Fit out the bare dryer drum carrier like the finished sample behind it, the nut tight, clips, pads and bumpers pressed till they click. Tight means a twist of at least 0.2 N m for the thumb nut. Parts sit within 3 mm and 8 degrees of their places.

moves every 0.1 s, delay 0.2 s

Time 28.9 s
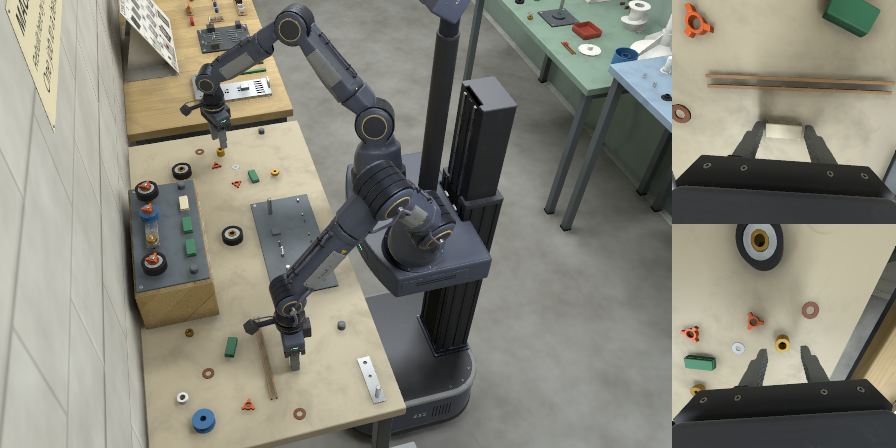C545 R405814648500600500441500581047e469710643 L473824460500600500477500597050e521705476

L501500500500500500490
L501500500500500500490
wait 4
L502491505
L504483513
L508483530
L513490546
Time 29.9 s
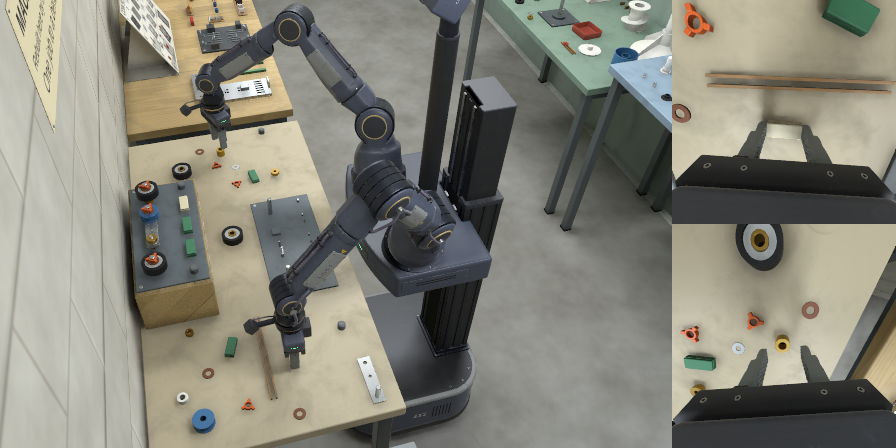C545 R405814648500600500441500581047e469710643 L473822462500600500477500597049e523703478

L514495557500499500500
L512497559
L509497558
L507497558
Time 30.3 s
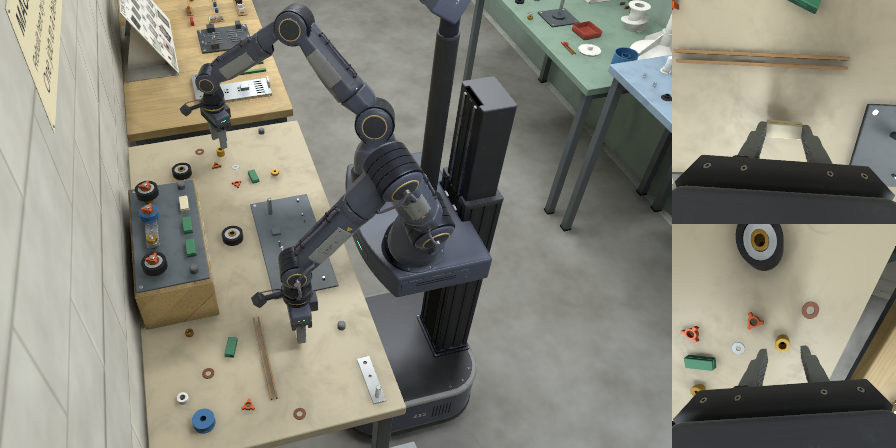C545 R405814648500600500441500581047e469710643 L477818480500600499477501597049e526697486

L504497558501499500500
L503498559
L502498559
L500497558500499500500
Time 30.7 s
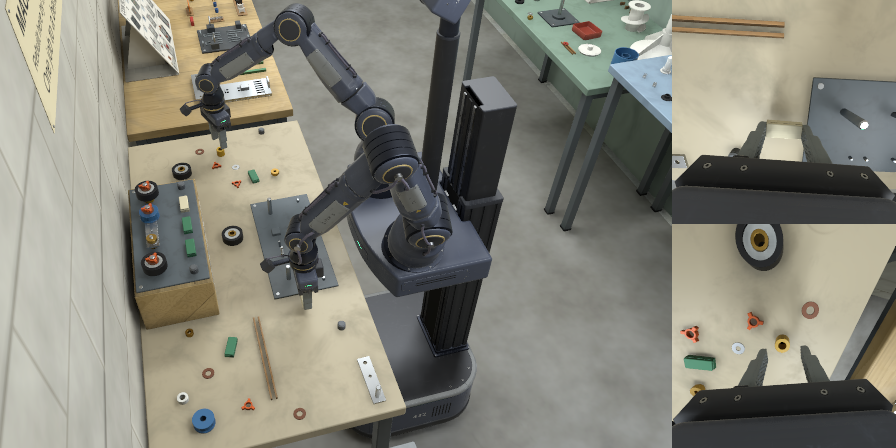C545 R405814648500600500441500581047e469710643 L479817504500600500476500597049e523695495

L499497558
L498497558
L498498559
L498497558501499500500
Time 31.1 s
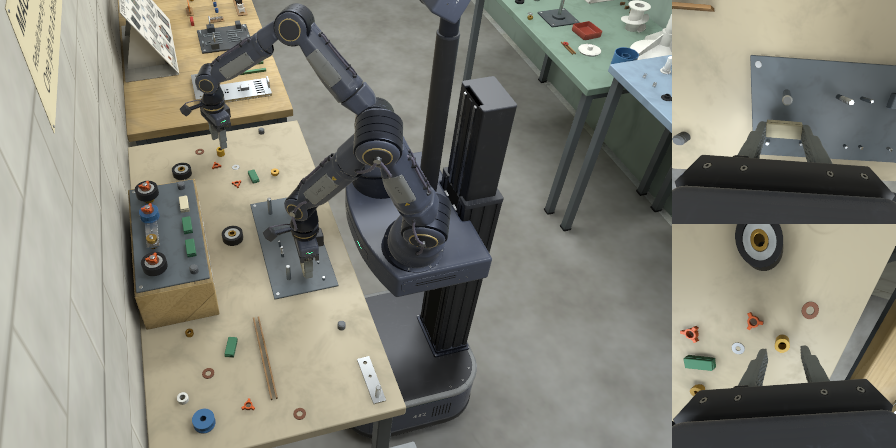C545 R405814648500600500441500581047e469710643 L478816528500600499475501597049e517694507

L498497558
L497497558
L497498558e486508533
L498500556501499501500e487510533
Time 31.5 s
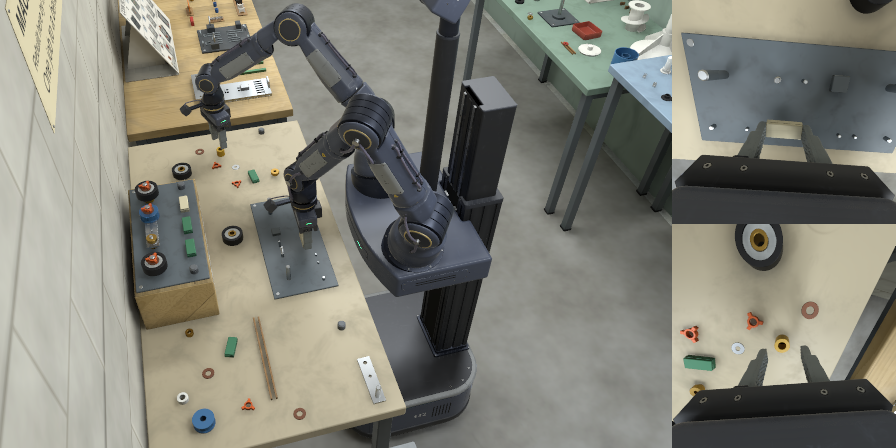C545 R405814648500600500441500581047e469710643 L476815552501600499474501596049e511696521

L499506542
L500510527
L500508512
L500503504500500500500
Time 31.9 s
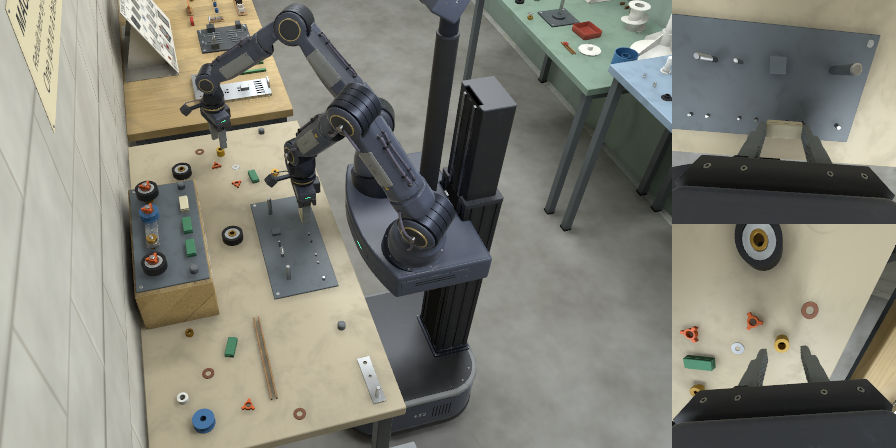C545 R405814648500600500441500581047e469710643 L475817573500600500473500596049e506699533

hold
L501500499
hold
hold
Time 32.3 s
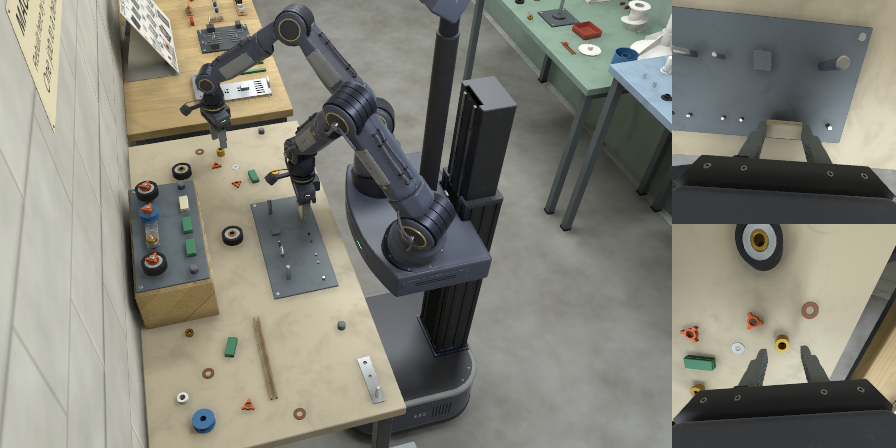C545 R405814648500600500441500581047e469710643 L474818575500600500473500596049e505700534

L501499499
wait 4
L501499499
hold
hold
hold
R501511498 L500502499
R501522497 L499505498
R501524497 L499508498
R501516498 L501508499
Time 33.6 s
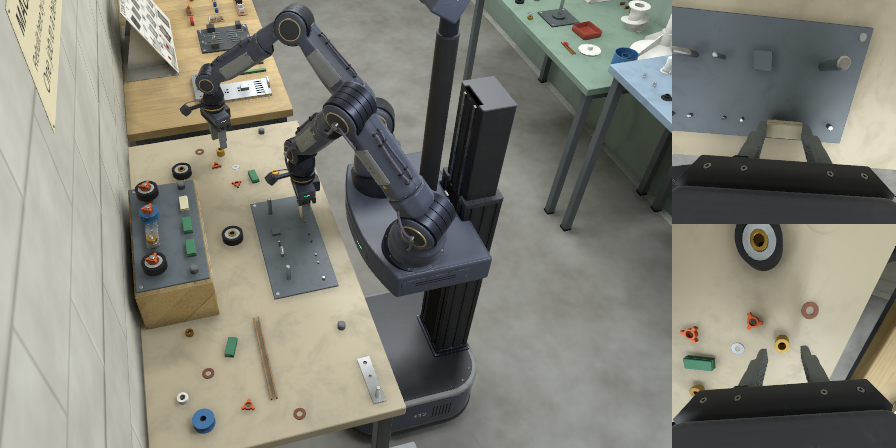C545 R405817647500600500441500581047e467712643 L474819575500600500473500596049e505701534

R501508499 L502505499
hold
L501501499
hold
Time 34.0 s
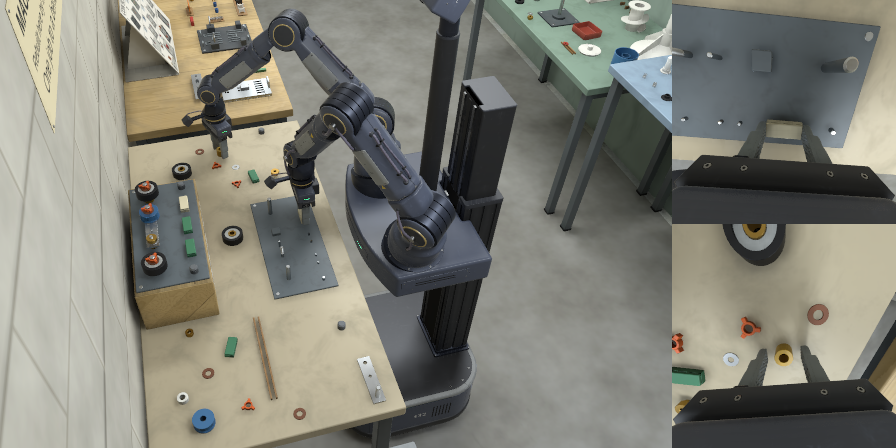C545 R405824647500600500441500581047e465714643 L474821574500600500473500596049e503702535

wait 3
R501498498
hold
hold
R502499500
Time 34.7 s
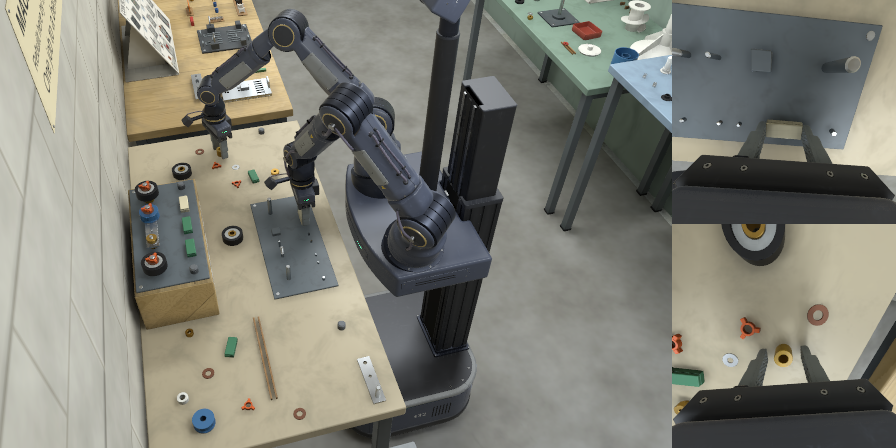C545 R405823647500600500441500581047e465714643 L474822574500600500473500596049e503702535

hold
L501501499
L501505499
L501506499
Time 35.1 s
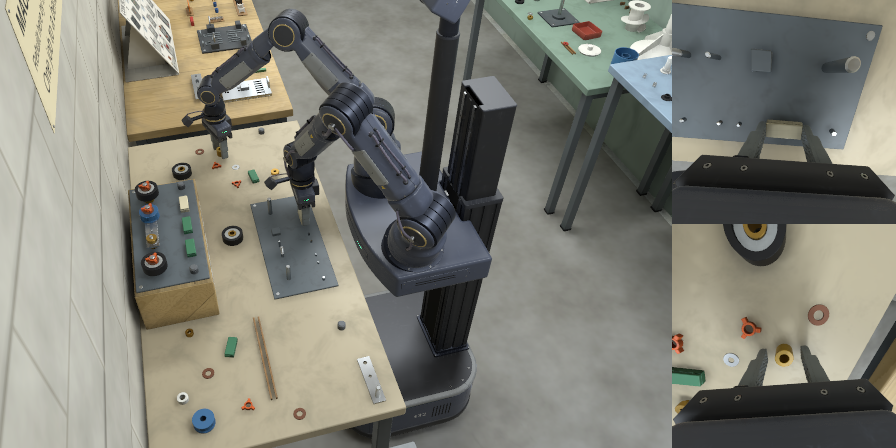C545 R405823647500600500441500581047e465714643 L474822574500600500473500596049e503702535

hold
hold
L501502499
L501499499
hold
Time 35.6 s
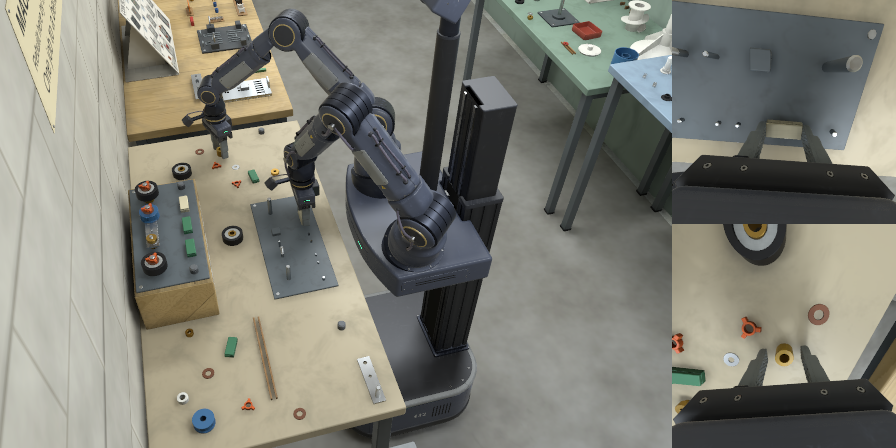C545 R405823647500600500441500581047e465714643 L474822575500600500473500596049e503702536

hold
hold
R501499499501500500460 L501500499500500500515
R501499499501500500460 L501500499500500500509
R501499499500500500460
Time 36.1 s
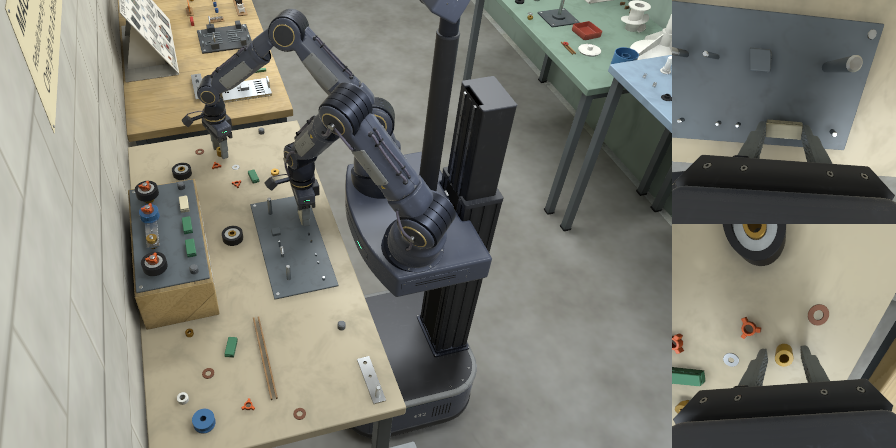C545 R405823647500600500441500581047e465714642 L474822575500600500473500596049e503702536

hold
R501499500500500500461
hold
hold
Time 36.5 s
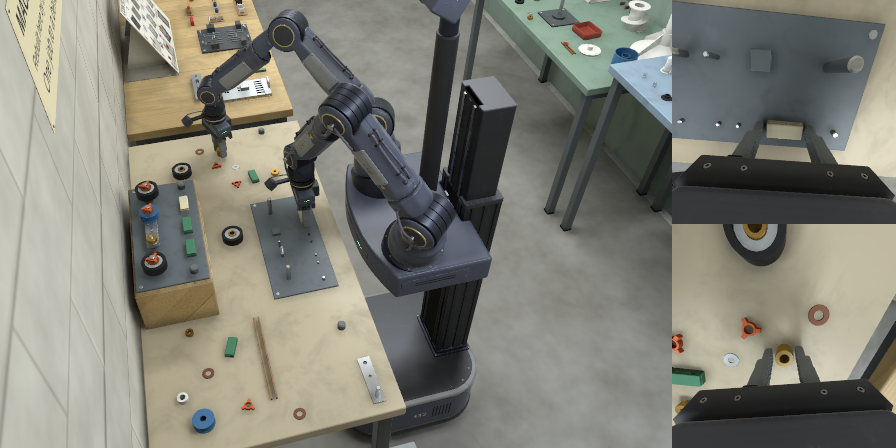C545 R405823647500600500441500581024e465714642 L474823574500600500473500596058e503702536

hold
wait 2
R503490496 L501488498
R507481490 L500476495500501500500
R515478477 L497465485500503500500
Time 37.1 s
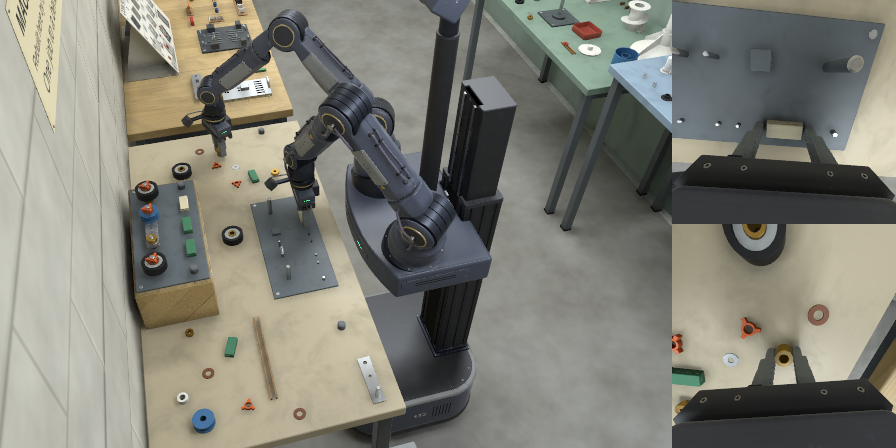C545 R405822647500600500441500581024e466714642 L474821574500600500473500596058e504701535

R523482464 L494462473500504500514
R528486457 L490469460500504500500
R530487454 L488478450500504500500
R529488456 L487490446500504500500
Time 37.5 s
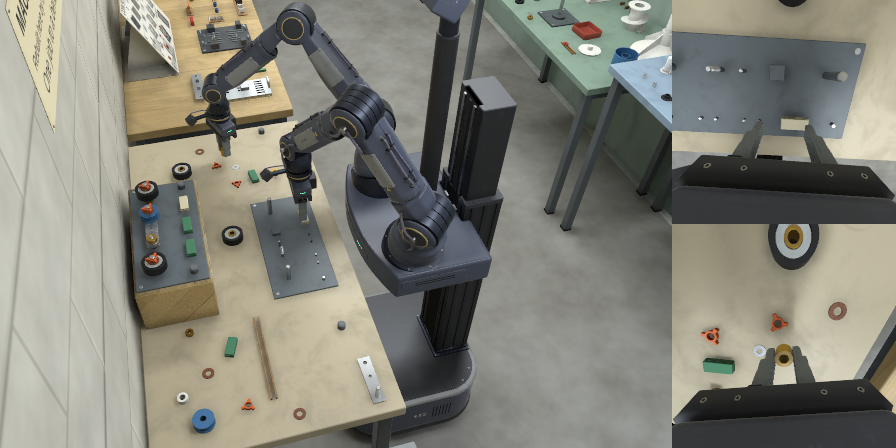C545 R413815634500600500441500581024e473705638 L471807564500600500477500597058e511695522

R529488456 L486496445500505500500
R528488456 L487500445500505500500
R529488454 L486502443500504500500
R529488456 L486505445499504500500
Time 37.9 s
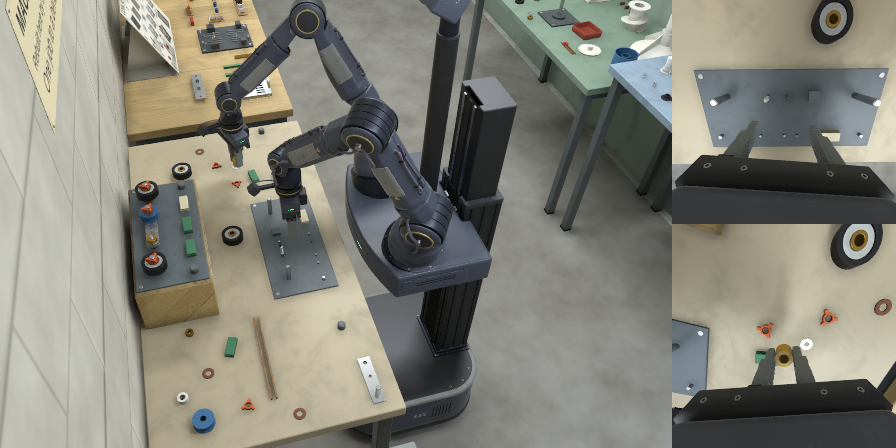C545 R425810616500600500441500581024e481699633 L466805542500600501484500599072e515695508

R529488455 L485506445499505500500
R528488456 L485506446500505501500
R529489456 L484505446500504501500
R529490456 L484505447499504500500
